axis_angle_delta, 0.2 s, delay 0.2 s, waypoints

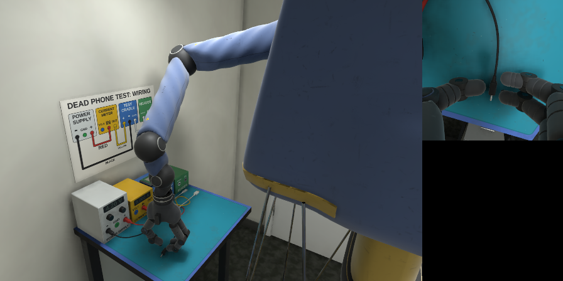R 445 131 20, 0 0 -100, -94 -34 0, 20, tips 0 -22 159, 15 20 160, -15 21 160. Camera -67 614 660, 53 -77 -35, -82 -57 1

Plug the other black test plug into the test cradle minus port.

position: 0.0 -0.2 -1.5; rotation: 0.18 -0.12 -0.98 0.2; gripper: 1.9; thumb: 0.0 0.1 0.0; index: 0.0 0.0 0.0; middle: 0.0 -0.1 0.0
